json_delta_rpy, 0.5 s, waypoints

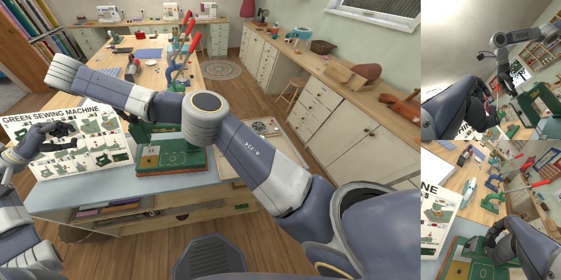R 575 200 273, 0 0 -100, 94 -34 0, 17, tips 15 29 124, 23 59 125, 6 64 126, -10 43 56, -22 42 51. L 515 365 273, 46 -79 -41, -23 34 -91, 12, tips 17 -28 106, 17 -66 108, 6 -43 74, -10 -40 66, -21 -39 59. Base. Head -11 50. Camera 110 -11 625, 63 -13 -77, -20 -98 0

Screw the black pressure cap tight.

{"right": {"position": {"x": 0.1, "y": -1.1, "z": 1.4}, "rotation": {"roll": -0.1, "pitch": 0.0, "yaw": 0.1}, "grip": 0.35, "thumb": {"thumb_x": 0.2, "thumb_y": -9.3, "thumb_z": 0.4}, "index": {"index_x": 0.2, "index_y": 13.1, "index_z": 0.2}, "middle": {"middle_x": 0.1, "middle_y": 9.5, "middle_z": 0.2}, "ring": {"ring_x": 0.0, "ring_y": -1.0, "ring_z": 2.0}, "little": {"little_x": 0.0, "little_y": -1.0, "little_z": 1.0}}, "left": {"position": {"x": -0.3, "y": -0.4, "z": 0.2}, "thumb": {"thumb_x": -0.4, "thumb_y": 0.1, "thumb_z": 0.0}, "index": {"index_x": 0.0, "index_y": 0.1, "index_z": -0.1}, "middle": {"middle_x": 0.0, "middle_y": -0.5, "middle_z": -0.7}, "ring": {"ring_x": 0.0, "ring_y": 0.0, "ring_z": 0.1}, "little": {"little_x": 0.2, "little_y": 0.0, "little_z": -0.6}}, "base": {"forward": 0.1, "left": 0.1, "turn_left": 0.0}}
